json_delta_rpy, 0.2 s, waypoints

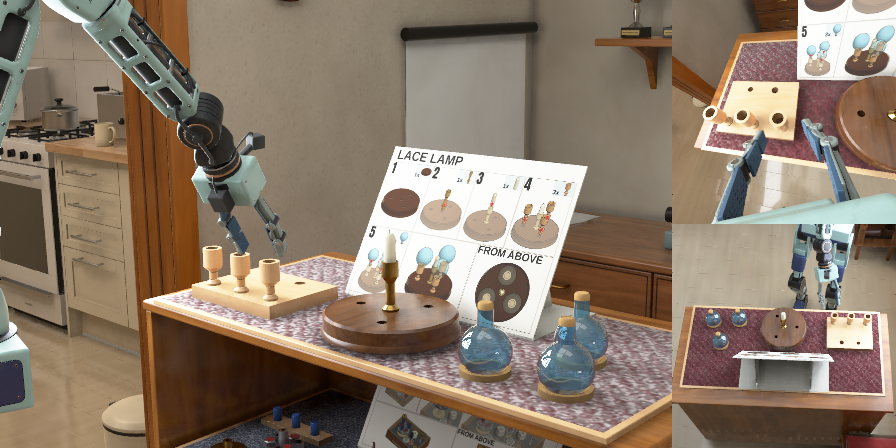R 555 187 150, 48 34 -81, 59 -80 1, 64. Camera -153 -1380 546, 47 86 -21, 87 -48 -2

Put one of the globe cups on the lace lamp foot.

{"arm": {"position": {"x": 3.9, "y": 14.0, "z": -11.0}, "rotation": {"roll": 0.2, "pitch": -0.1, "yaw": 0.2}}}
